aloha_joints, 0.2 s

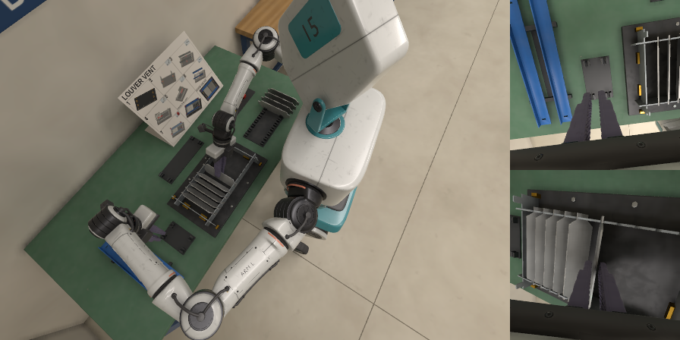R joints 101 4 -108 95 -83 47 96, 402 147 51, 5 42 -91, -11 -90 -42, 13. L joints 120 72 -110 91 -81 98 10, 440 460 154, 0 0 -100, -13 -99 0, 13. Torso joints 361. Base. Camera 53 379 929, 23 -32 -92, -90 -43 -7
[2.087, 1.263, -1.928, 1.583, -1.415, 1.703, 0.175, 0.10, 1.765, 0.078, -1.887, 1.664, -1.446, 0.826, 1.678, 0.10, 0.361, 0.000, 0.000, 0.000]

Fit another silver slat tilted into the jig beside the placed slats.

[2.087, 1.263, -1.929, 1.584, -1.415, 1.703, 0.176, 0.10, 1.773, 0.087, -1.881, 1.674, -1.440, 0.832, 1.677, 0.10, 0.361, 0.000, 0.000, 0.000]
